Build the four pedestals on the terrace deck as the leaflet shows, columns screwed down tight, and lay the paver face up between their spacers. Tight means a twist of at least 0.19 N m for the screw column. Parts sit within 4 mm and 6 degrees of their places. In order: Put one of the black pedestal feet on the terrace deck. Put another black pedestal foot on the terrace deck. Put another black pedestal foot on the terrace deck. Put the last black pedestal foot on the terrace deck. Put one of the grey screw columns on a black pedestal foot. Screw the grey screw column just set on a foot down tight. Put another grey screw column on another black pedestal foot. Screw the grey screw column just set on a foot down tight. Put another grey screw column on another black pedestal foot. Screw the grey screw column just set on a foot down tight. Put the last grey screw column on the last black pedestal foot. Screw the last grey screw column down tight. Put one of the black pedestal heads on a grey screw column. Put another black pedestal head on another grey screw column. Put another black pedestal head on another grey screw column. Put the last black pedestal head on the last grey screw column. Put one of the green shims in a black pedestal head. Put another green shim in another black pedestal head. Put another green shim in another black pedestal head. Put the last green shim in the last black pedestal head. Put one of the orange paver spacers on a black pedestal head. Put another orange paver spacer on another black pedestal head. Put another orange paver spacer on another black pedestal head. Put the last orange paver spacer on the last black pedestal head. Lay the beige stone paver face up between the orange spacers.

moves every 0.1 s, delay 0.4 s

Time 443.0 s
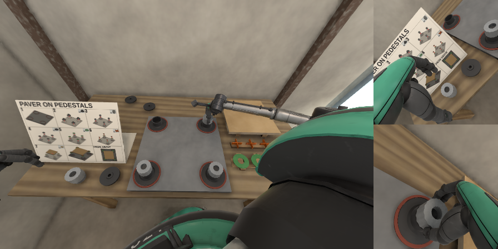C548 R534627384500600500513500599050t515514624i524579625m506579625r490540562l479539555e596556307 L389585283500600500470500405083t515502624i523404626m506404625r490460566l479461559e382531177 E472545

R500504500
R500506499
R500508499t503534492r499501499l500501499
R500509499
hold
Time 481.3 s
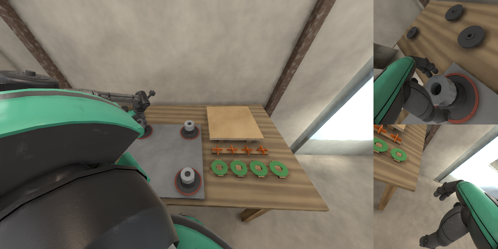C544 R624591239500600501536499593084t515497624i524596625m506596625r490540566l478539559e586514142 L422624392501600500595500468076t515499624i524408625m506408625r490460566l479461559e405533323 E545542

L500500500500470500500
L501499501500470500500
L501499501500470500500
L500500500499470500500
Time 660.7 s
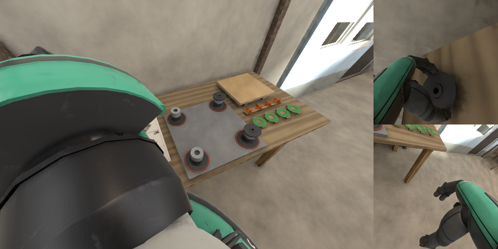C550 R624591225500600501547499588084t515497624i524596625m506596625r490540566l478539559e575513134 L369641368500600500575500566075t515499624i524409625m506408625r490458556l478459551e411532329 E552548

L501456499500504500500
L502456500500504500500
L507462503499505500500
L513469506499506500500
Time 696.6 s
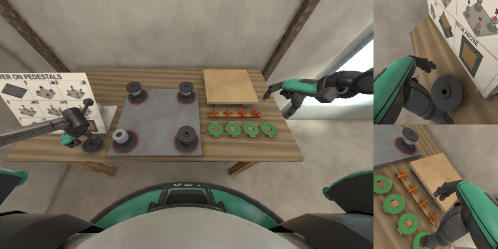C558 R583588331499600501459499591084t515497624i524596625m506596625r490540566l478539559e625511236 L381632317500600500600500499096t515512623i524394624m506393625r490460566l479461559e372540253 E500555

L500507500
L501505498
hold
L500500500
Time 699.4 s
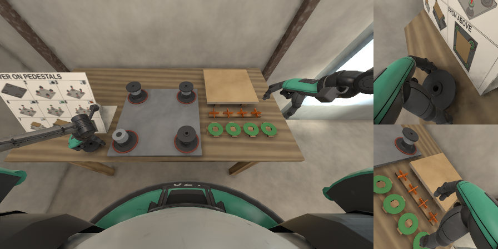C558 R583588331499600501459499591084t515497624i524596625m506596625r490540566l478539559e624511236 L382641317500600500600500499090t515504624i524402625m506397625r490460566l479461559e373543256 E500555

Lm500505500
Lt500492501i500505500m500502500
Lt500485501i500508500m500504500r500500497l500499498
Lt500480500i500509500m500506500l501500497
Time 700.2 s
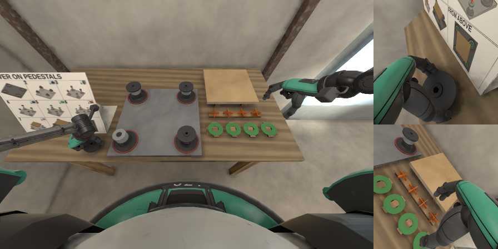C558 R583588331499600501459499591084t515497624i524596625m506596625r490540566l478539559e624511236 L382641317500600500600500499077t515499624i524408625m506406625r490460565l479461559e373544256 E500555

Lr500499497l500500498
hold
Li499509500r500499497l500499498
hold
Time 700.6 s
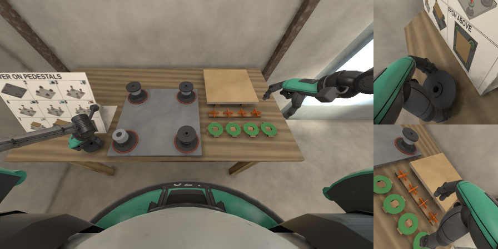C558 R583588331499600501459499591084t515497624i524596625m506596625r490540566l478539559e624511236 L382641317500600500600500499076t515498624i524408625m506405625r490460561l480461555e373544256 E500555

hold
L500497500r500499499l500499499
L500493501
L500487501
L501481500
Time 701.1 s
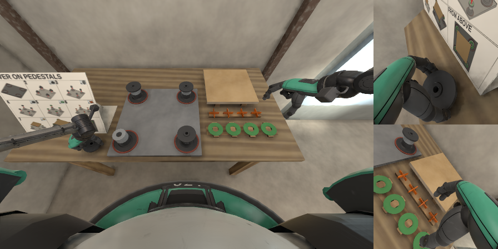C558 R583588331499600501459499591084t515497624i524596625m506596625r490540566l478539559e624511236 L382641317500600500600500499076t515498624i524407625m506405625r490459557l479460552e373544256 E500555

L500474499
L500469499
L500466499
L500466500
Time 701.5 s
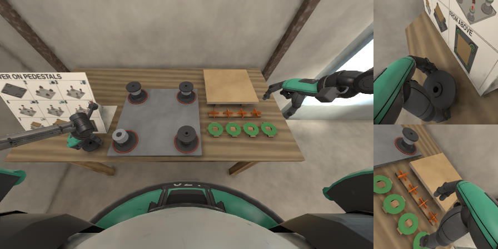C558 R583588331499600501459499591084t515497624i524596625m506596625r490540566l478539559e625511236 L382638317500600500600500499076t515498624i524407625m506405625r490458557l479459551e373542255 E500555

L501467501
L503469501500501500500t502484500i498510501r499499499l500499500
L509475500500502500500
L516482501500503500500
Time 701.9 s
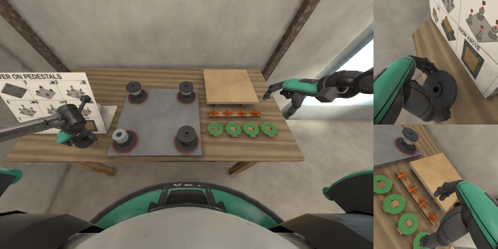C558 R583588331499600501459499591084t515497624i524596625m506596625r490540566l478539559e624511236 L382625317500600500600500499076t515498624i524407625m506405625r490458557l479459551e371537251 E500555

L524491503500504500500
L531497504500506500500
L534500504499506500500
L534500503499506500500
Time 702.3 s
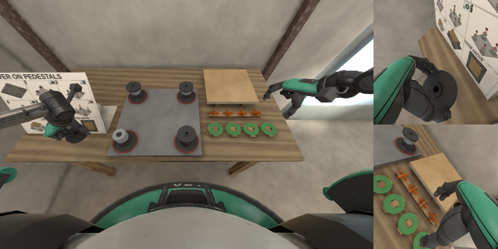C558 R583588331499600501459499591084t515497624i524596625m506596625r490540566l478539559e625511236 L384613317500600500600500498076t516498624i523407625m506405625r490457556l478458551e370532247 E500555

L534500503500506500500
L534500503500506500500t499484500m501507500e506510519
L534501503500506500500
L533501503500507500500
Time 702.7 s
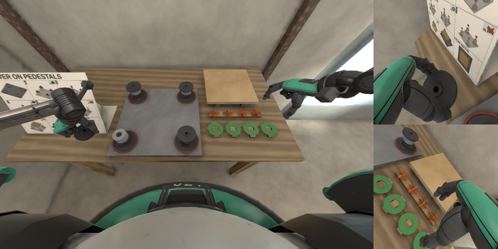C558 R583588331499600501459499591084t515497624i524596625m506596625r490540566l478539559e625511236 L396610318500600500600500490076t516498624i523407625m506406625r489457556l478458551e371536252 E500555

L532502502500506499500
L528502501500505499500
L519507500500504500500
L509513499
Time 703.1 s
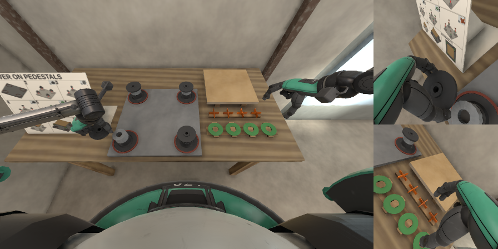C558 R583588331499600501459499591084t515497624i524596625m506596625r490540566l478539559e625511236 L410611320500600500598500481076t515498624i523407625m506405625r489457556l478458551e374541260 E500555

L502512500
L500508500
hold
L500501500
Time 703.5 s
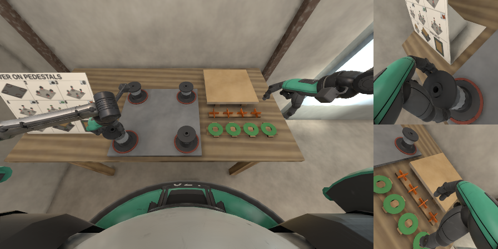C558 R583588331499600501459499591084t515497624i524596625m506596625r490540566l478539559e624511236 L422612320500600500596500474076t514498624i523408625m506405625r489457556l478458551e378546267 E500555

hold
hold
L500500501
L500502501499500500500
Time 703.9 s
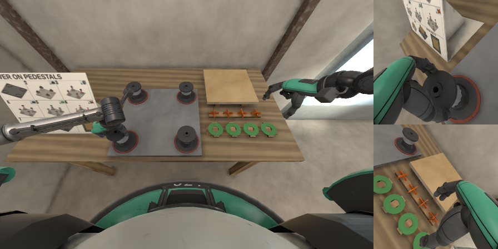C558 R583588331499600501459499591084t515497624i524596625m506596625r490540566l478539559e625511236 L422616320500600500596500473076t514498624i523408625m506405625r489457556l478458551e379548268 E500555

L500504501498500500500
L501505501498500499500
L501506501
L500506500
L499506499
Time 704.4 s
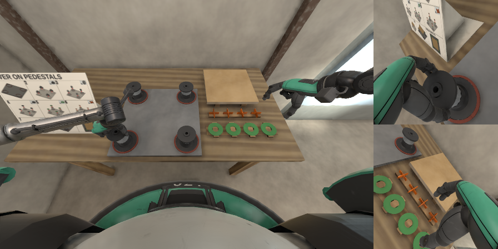C558 R583588331499600501459499591084t515497624i524596625m506596625r490540566l478539559e625511236 L422617320500600499596500473076t514498624i523408625m506405625r489457556l478458551e379548268 E500555

L500506499t502484500i500510501
L500505500
hold
L500502500
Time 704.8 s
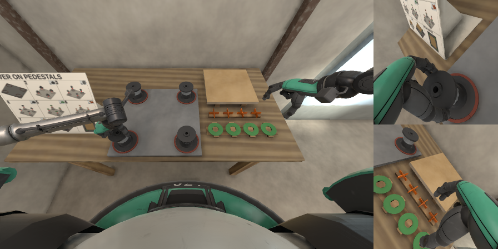C558 R583588331499600501459499591084t515497624i524596625m506596625r490540566l478539559e625511236 L422620320501600497596499473076t514498624i523408625m506405625r489457556l478458551e379549268 E500555

hold
hold
L500501500t501488500i499507500m500505500
L500500500t500496500i500502500m500502500
Lt500501500i500499500m500499500
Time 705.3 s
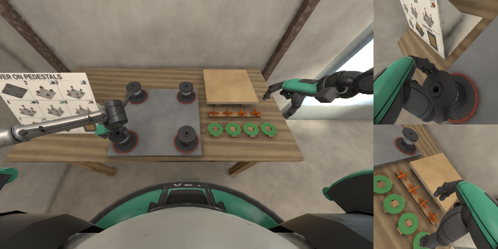C558 R583588331499600501459499591084t515497624i524596625m506596625r490540566l478539559e624511236 L422621320500600498596499474077t515498624i524408626m506406625r489457556l478458551e379550269 E500555

L500499501t500501500i500499500
Lt500501500i500498500m500498500
L500499500t500502500i500498500m500497500
Lt500506500i500494500m500494500r500501501l500501501
Lt501510499i500494500m500490500r500500503l500500503
Lt501509499i499494500r500501504l500501504
Li499496500m500496500r501503504l501502506
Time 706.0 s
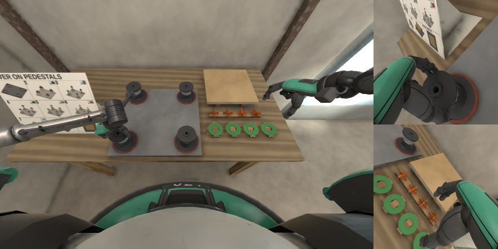C558 R583588331499600501459499591084t515497624i524596625m506596625r490540566l478539559e625511236 L422621320501600497596499473081t514501624i524406625m506404625r489457556l478458551e379550268 E500555

Li500496499r501503504
Lr500502504l500500502
Lr500500502l500500502
Lr500500502
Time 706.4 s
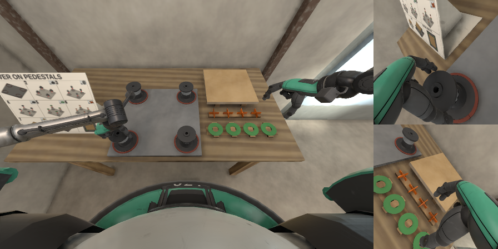C558 R583588331499600501459499591084t515497624i524596625m506596625r490540566l478539559e624511236 L422621320501600497596499473096t515510623i524398625m506394625r490458559l478458554e379550268 E500555

hold
Lr500500502
Lr500499501
Lr500499501
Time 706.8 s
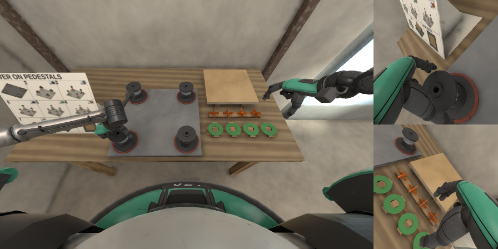C558 R583588331499600501459499591084t515497624i524596625m506596625r490540566l478539559e624511236 L422621320501600497596499473096t515512623i524396625m506394625r490461564l478460558e379550268 E500555

hold
R500501500t500496500i500504500m500504500 L500499500
R500503501500499500500t500491499i500507500m500510500 L499497500
R500507502500497500500 L499493499
R501512503500495500500i499503500 L500489499501500501500
R501518503500493500500i500503499 L500484499e497492500
R501524504500492500500 L500479499501501500500
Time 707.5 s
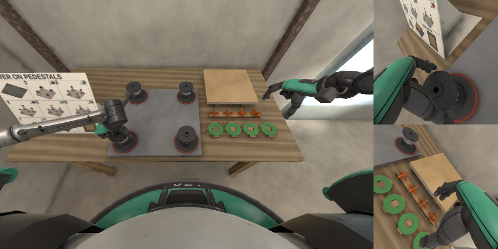C558 R583588331499600501459499591089t515495624i524599625m506599625r490540566l478539559e625511236 L422620320501600497596499473096t515512623i524396625m506394625r490460566l478460559e379550268 E500555

R501529506500490500500 L500477501501503500500
R502532508500488500500 L499477503501505500500
R502534508500487500500 L498480505501509500500
R502536506500488499500 L498484507500512500500
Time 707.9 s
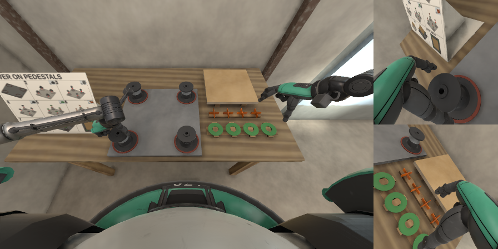C558 R583594332499600500451499587096t515488623i524605625m506606625r490540566l478539559e625515238 L422615320500600499596500473096t515512623i524396625m506394625r490460566l478460559e378547268 E500555

R501536505500490499500 L498487508500514500500
R501535503500493500500 L498488508500515500500
R501533501501496500500 L498489507500514500500
R501530499 L499490507500512500500
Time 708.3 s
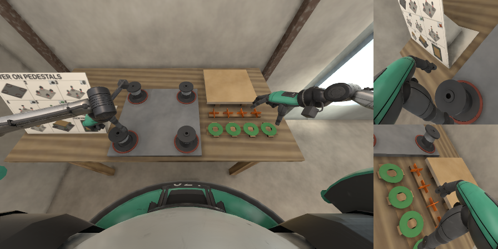C558 R584608335499600500437500578096t515488623i524606624m506606625r490540566l478539559e626529243 L421606321500600500593500463096t515512623i524396625m506394625r490460566l478460559e376543265 E500555

R500526499 L499491506500510500500
R500521499 L499493505500509500500
R500515500 L498495504500506500500
R500509500 L499497503501504500500
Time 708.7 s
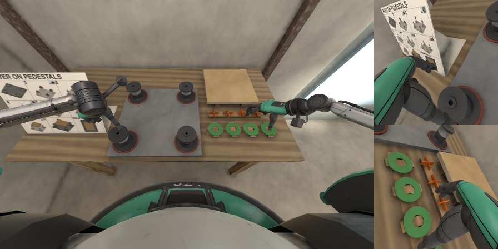C558 R584623336499600500430500571096t515488623i524606624m506606625r490540566l478539559e625541247 L421601325500600500584500445096t515512623i524396625m506394625r490460566l478460559e374539262 E500555

R499505500 L500498501
hold
hold
hold
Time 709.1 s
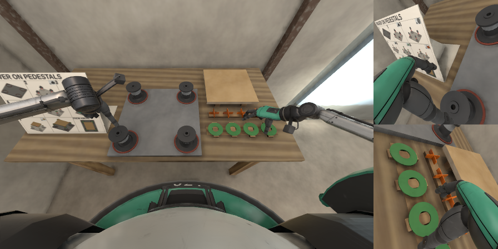C558 R584632336499600500430500571096t515488623i524606624m506606625r490540566l478539559e623547248 L420598327500600499577500436096t515512623i524396625m506394625r490460566l478460559e373537259 E500555

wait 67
R500501501
R501503501
R501506501
R500509501
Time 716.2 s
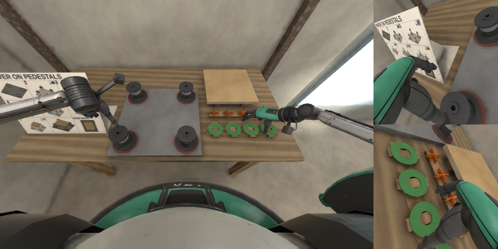C558 R584632336500600500430500572096t515488623i524606624m506606625r490540566l478539559e623548248 L420598327500600500576500435096t515512623i524396625m506394625r490460566l478460559e373537259 E500555

R500512501
R501513501
R500512501
R501511501
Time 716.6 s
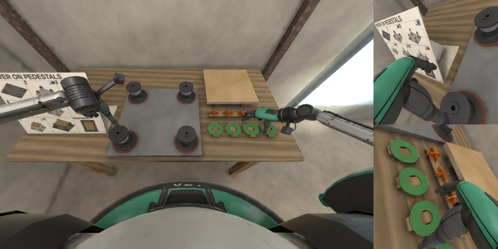C558 R584634336500600500430500572096t515488623i524606624m506606625r490540566l478539559e623549248 L420598327500600500576500435096t515512623i524396625m506394625r490460566l478460559e373537259 E500555

R500508501
R500505500
hold
R500500500
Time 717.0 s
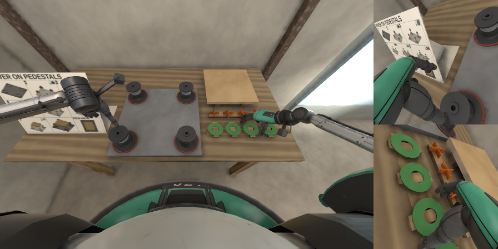C558 R585640337499600500430499572096t515488623i524606624m506606625r490540566l478539559e621553249 L420598327500600500576500435096t515512623i524396625m506394625r490460566l478460559e373537259 E500555

hold
hold
hold
hold
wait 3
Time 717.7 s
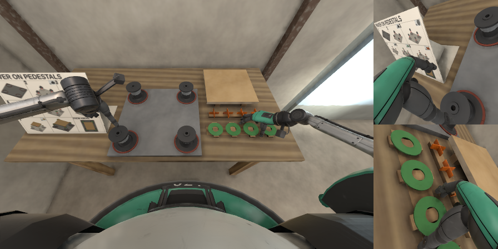C558 R585642337500600500430500572096t515488623i524606624m506606625r490540566l478539559e620554250 L420598327500600500576500435096t515512623i524396625m506394625r490460566l478460559e373537259 E500555

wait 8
Rt500506501i500495501m500498500
Rt500509501i500490501m500494500
Rt500508501
Rt500506500i500493500m500494500
Rt500505500i500494500m500494500
Rt500505500i500493500m500494500
Rt500506500i500493500m500494500
Rt500501500i500498500m500494500
Rm500495500
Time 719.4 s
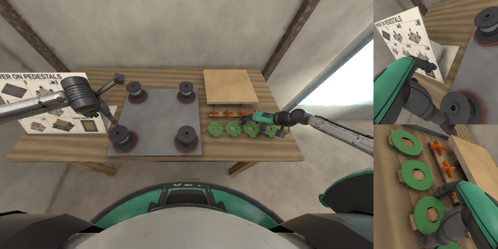C558 R585642337500600500430500572085t515498624i524595625m506600625r490540566l478539559e620554250 L420598327500600500576500435096t515512623i524396625m506394625r490460566l478460559e373537259 E500555

Rm500495500
Rt500503500i500497500m500499500
Rt500508501i499495501m500498500r500500499
Rt500513501i499494501m500497500r500500497l501500498
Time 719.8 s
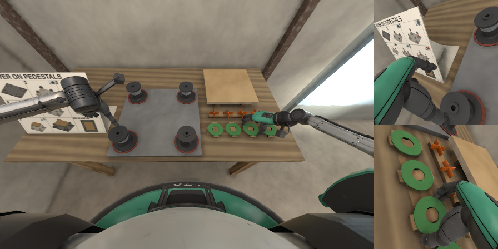C558 R585642337500600500430500572075t515501624i524590625m506592625r490540566l478539559e620554250 L420598327500600500576500435096t515512623i524396625m506394625r490460566l478460559e373537259 E500555

Rt501515501i499493501m500495500
Rr500500497l501501497
Ri500492500m500494500r500500497
Rt501513500r500500497l500500498
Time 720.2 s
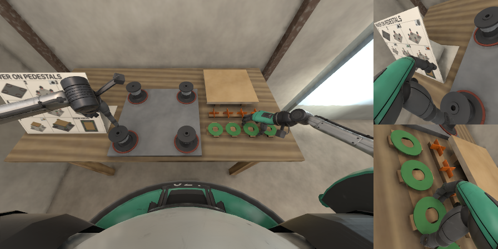C558 R585642337500600500430499572074t515501624i524589625m506590625r490540566l478539559e620554250 L420598327500600500576500435096t515512623i524396625m506394625r490460566l478460559e373537259 E500555

Rr500500497l500500498
hold
Rr500501497l500501498
hold
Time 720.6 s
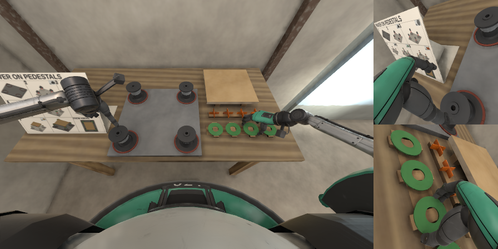C558 R585642337500600500430499572073t515502624i524589625m506590625r490540561l479540556e620554250 L420598327500600500576500435096t515512623i524396625m506394625r490460566l478460559e373537259 E500555

Rr500501498l500501498
hold
Rr499501498l500501498
hold
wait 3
